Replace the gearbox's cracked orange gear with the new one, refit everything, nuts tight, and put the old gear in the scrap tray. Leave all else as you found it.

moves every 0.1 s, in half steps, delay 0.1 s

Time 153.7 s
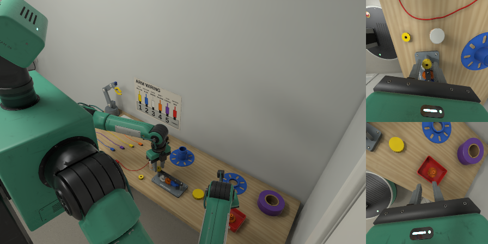C535 R547710396522591535596474506029e506674290 L478725463500600499571501571033e389670491

L496498498502458501479
hold
L497498501500496500500
hold
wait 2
L498498499500548500500
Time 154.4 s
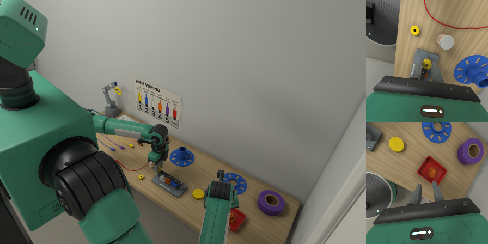C535 R547710396522591535596474506029e506674290 L478725463499600500548500588024e389674487

L498498499498594499500
L498498499498616499500
L498498499498616499500
L498498499498616499500
L498498499498616499500
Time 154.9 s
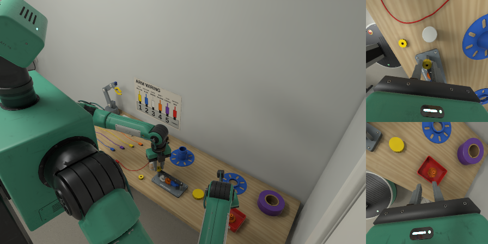C535 R546710396522591535596474506029e506674290 L479725463500600500595500532024e391667493

L496498500500618500500
L496498500500618500500
L496498500498616499500
L496498500500616500500
L496498500500616500500
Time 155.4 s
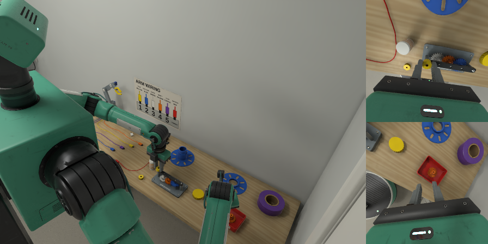C535 R547710396522591535597474506029e506674290 L479725463500600500581500441024e394657500

L496498500500616500500
L496498500498618499500
L496498500497618501500
L495498502499616502500
L495498502500616500500
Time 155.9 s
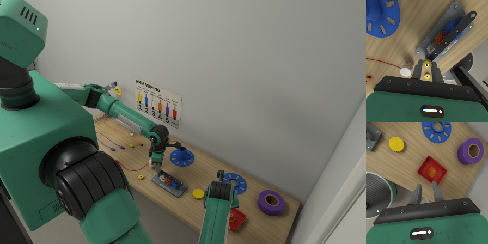C535 R547710396522591535596474506029e506674289 L479725462500600500478500402024e398648504

L495498502497616501500
L495498502499616502500e519464508
L495498502500618500500
L495498502500618500500
L495498502500618500500
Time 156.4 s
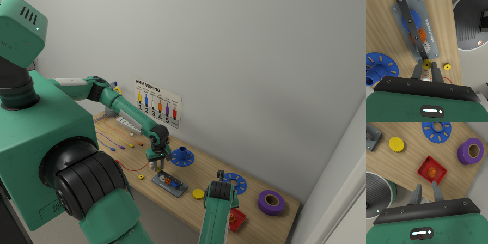C535 R547710396522591535596474506029e506674290 L479725462500600500405500470024e402640506

L496498503500616500500
L496498503500616500500
L496498503500616500500
L496498503500610500500
L496498503500602500500
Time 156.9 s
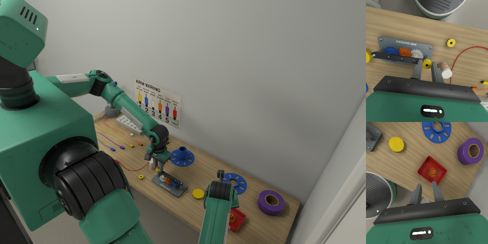C535 R547710396522591535596474506029e506674290 L478725462500600499427500568024e405633507

L496498503500592500500
L497498501500584500500
L497498501500574500500
L497498501501566498500
L497498501501554498500
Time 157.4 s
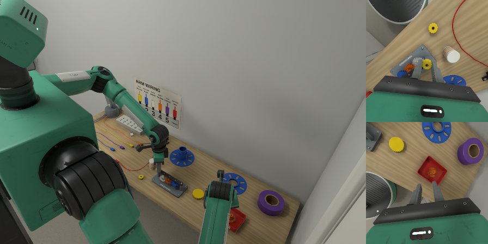C535 R546710396522591535596474506029e506674290 L478725462499600499496501600025e408628507

L497498501500542500500
L497498501500524500500
hold
hold
L497498501500502500515
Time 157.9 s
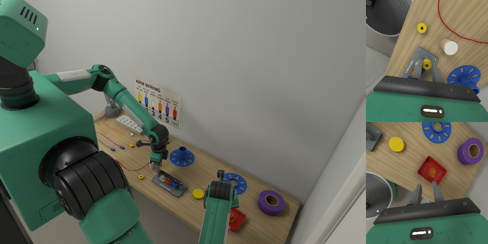C535 R547710396522591535596474506029e506674290 L478725463500600499525501597024e409627507

L497498501500502500509
hold
hold
L498496499
L498486499
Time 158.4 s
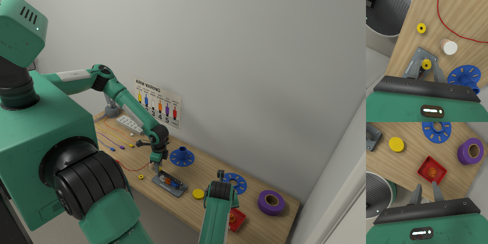C535 R547710396522591535596474506029e506674289 L478725463500600499526501596033e409627507

L496476498500496500500
L491472500500480500500
L487474500500460500505
L478484499500430500500
L471494498500402500500
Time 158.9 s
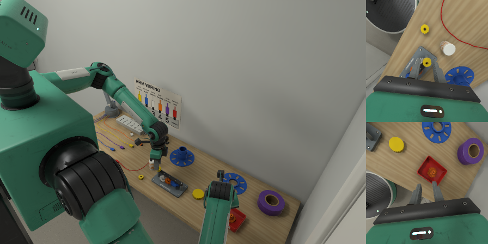C535 R547710396522591535596474506029e506674289 L477720463500600499512501599038e407624508

L467500498500386500500e472516510
L465500497502382501500e470518509
L465502497502380501500
L463506496500380500504
L464520499500380500500
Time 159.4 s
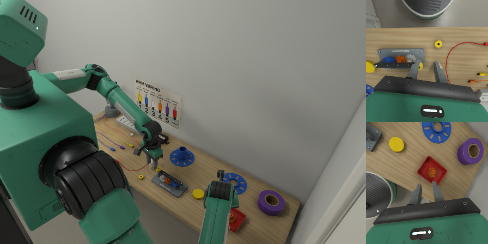C535 R547710396522591535596474506029e506673289 L470720462500600500424500565038e399629511

L465532497500380500497
L465542497502380501500
L465544497502380501500
L465540497501384498500
L468532496501394498500
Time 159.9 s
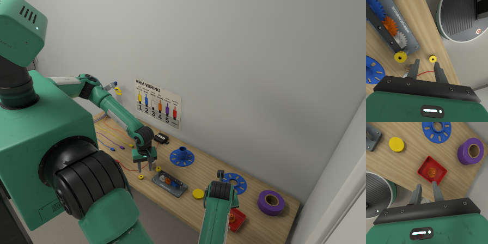C535 R547710396522591535597474506029e506673289 L461728461499600500407499464039e388642510

L477518497500426500500
L487508500500456500500
hold
L497500501500494500500
hold
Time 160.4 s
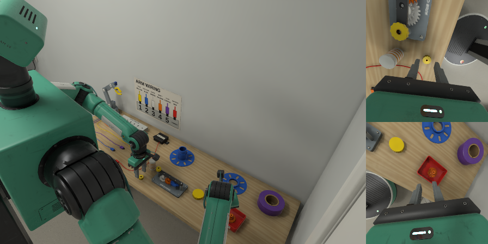C535 R546710396522591535596474506029e506673290 L456733461500600499443499418039e381650508

L498498499
hold
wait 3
L498506499503500499500
L498514499e508502498
L498522499
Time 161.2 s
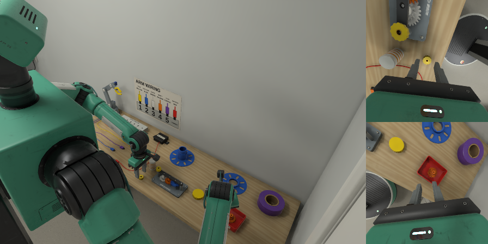C535 R546710396522591535596474506029e506673290 L456734461500600500443500418039e381650508

L500524500501500498500
L498520499
L498512499
hold
hold
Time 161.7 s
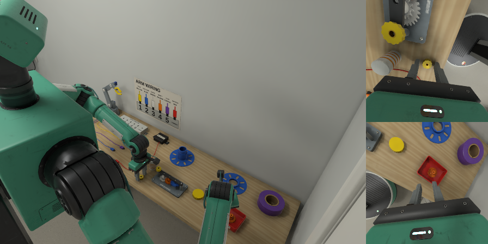C535 R546710396522591535596474506029e506674290 L457739461500600501443501418039e382652507

L498498499500500500473
hold
hold
L497498501
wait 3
L498496499
L498492499500498500500
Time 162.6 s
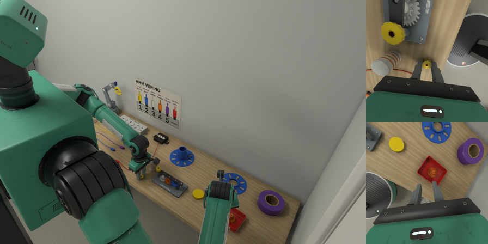C535 R547710396522591535596474506029e506674290 L457739461500600501443501418025e382652507

L507484495500482500500
L519476490500460500500
L536466483501428498500
L552458480501400498500
L561454476501386498500
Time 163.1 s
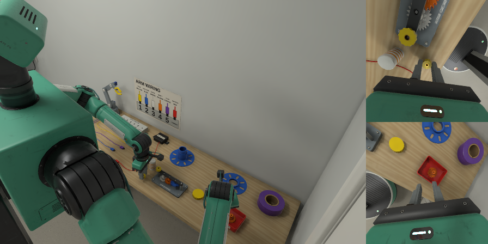C535 R546710396522591535596474506029e506674290 L461734459500600501469501405025e384654505

L562454474500382500500
L562456474501380498500e548528462
L562462474501380498500
L562470474501380498500
L560480473501380498500
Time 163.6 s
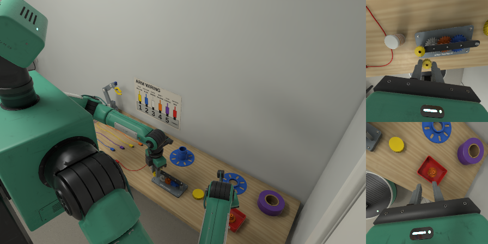C535 R547710396522591535597474506029e506674290 L478723453500600501567500426025e395662496

L562488474501380498500
L561494476501380498500
L561496476501380498500
L561498476501382498500
L559502475501386498500
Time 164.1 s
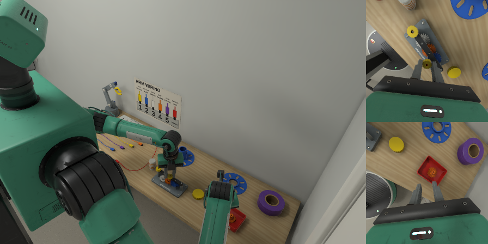C535 R547710396522591535596474506029e506674290 L494720446500600500597500525025e407671480

L553504478501394498500
L536506483501424498500
L519506490501456498500
L506502497501482498500
hold
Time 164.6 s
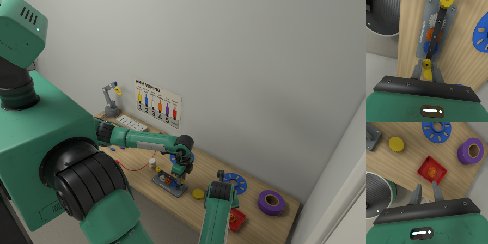C535 R547710396522591535597474506029e506674290 L506722441500600501551500586025e416675465

hold
L498498499500500500500
hold
hold
hold
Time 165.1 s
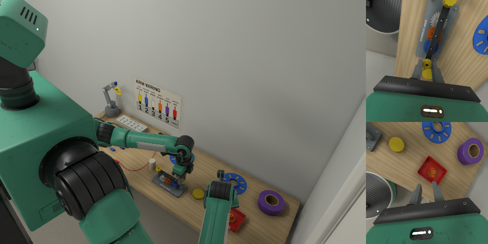C535 R547710396522591535596474506029e506674290 L507722441500600501548499587025e417675464

hold
L496500503
L496502503
L495504502498500499500
L496506500
L497506501
L497504501500508500500
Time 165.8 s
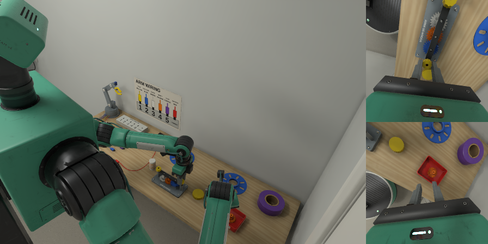C535 R547710396522591535596474506029e506674290 L507723442500600500549500587025e416676465

L497502501500550500500
L496500500500596500500
L496500500500618500500
L496500500500622500500
L496500500500624500500
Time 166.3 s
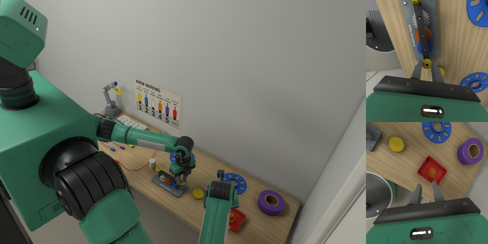C535 R547710396522591535596474506029e506674290 L507724442500600500588500548025e417671470

L496500500500624500500
L496500500500624500500
L496500500500624500500
L496500500500626500500e511470517
L495500502500626500500
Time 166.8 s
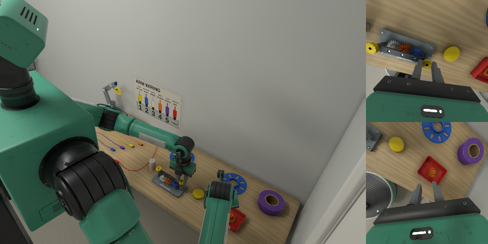C535 R547710396522591535596474506029e506674290 L507724442500600500582500442025e421661478

L495500502500624500500
L493500501500624500500
L493500501500624500500
L493500501500624500500
L495500502500624500500
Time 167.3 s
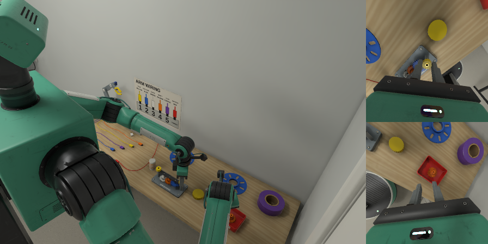C535 R547711396522591535597474506029e506674290 L507724442501600500483500402025e424653482

L495500502499626502500
L495500502502624501500
L495500502502624501500
L494500503502624501500e511482501
L494500503500626500500
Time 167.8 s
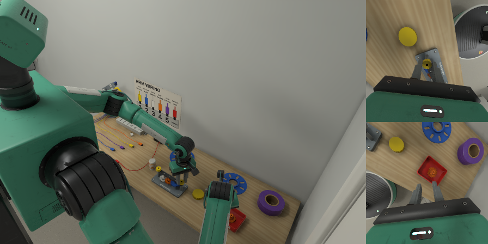C535 R547710396522591535596474506029e506674290 L507724442501600500404501473025e427645485

L494500503502624501500
L494500503502616501500
L495500502502576501500
hold
hold
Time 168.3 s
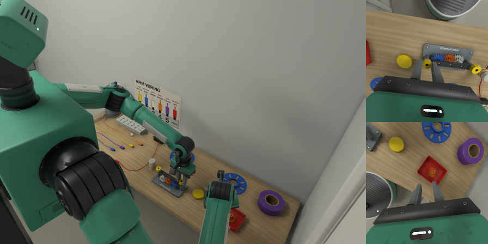C535 R547710396522591535596474506029e506674290 L507724442500600500424500565025e429640486

hold
L495496502
L495494502
L495492502
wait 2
L495496502
L495498502500500500515
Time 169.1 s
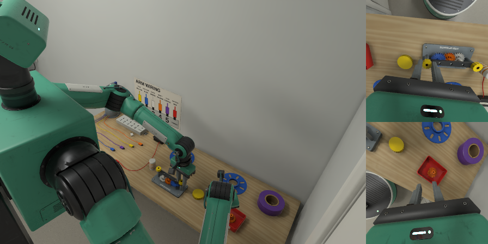C535 R547710396522591535597475506029e506674290 L507724442500600500426501567025e429640486

L495498502500500500508
hold
hold
L498498499502492501500
L498498499500450500500
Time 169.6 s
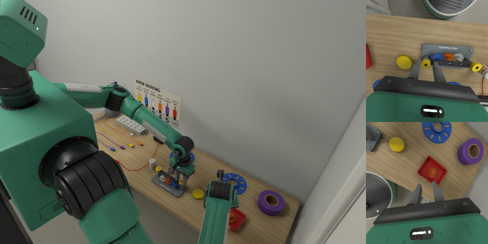C535 R546710396522591535596474506029e506674290 L506724442500600500426501567033e429640486

L498498499500404500500
L497498501500380500500
L497498501500376500500
L497498501500376500500
L498500499501376498500e490532490
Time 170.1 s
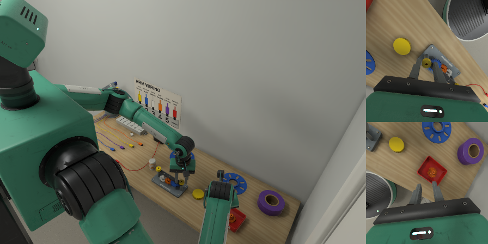C535 R547710396522591535596474506029e506674290 L506724442500600500400500494033e427644485

L497498501503376499500
L496500500500376500500
L497498501500376500500
L497498501500376500500
L498498499501376498500
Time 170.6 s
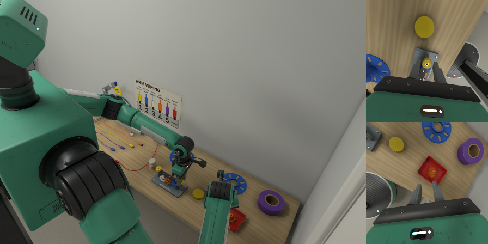C535 R547710396522591535596474506029e506674290 L506724442500600500462500408033e424651483

L498498499503374499500
L496498498500376500500e489538478
L498498499500376500500
L496500500500376500500
L498498499502376501500
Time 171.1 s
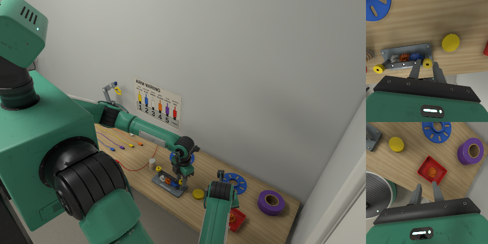C535 R547710396522591535597474506029e506674290 L506724442500600499567500426033e421660479

L498498499502376501500
L498498499500382500500
L497500501501418498500
L496500500501458498479
L497498501500484500500
